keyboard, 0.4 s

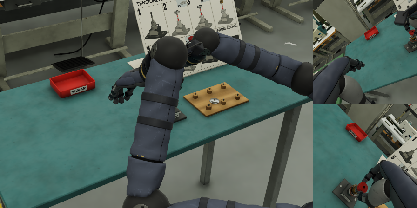R 63 739 1128, 0 100 0, -68 0 73, 11, tips 15 28 125, 15 64 126, 7 45 63, -10 42 56, -22 42 51. L -22 624 864, 0 100 0, 67 0 -74, 96, tips 15 12 123, 21 -106 124, 4 -106 125, -13 -107 122, -28 -104 102. Base. Camera 852, 1 58 82, 100 -3 0

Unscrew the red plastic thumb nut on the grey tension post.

R> d1 s1 q27 x11
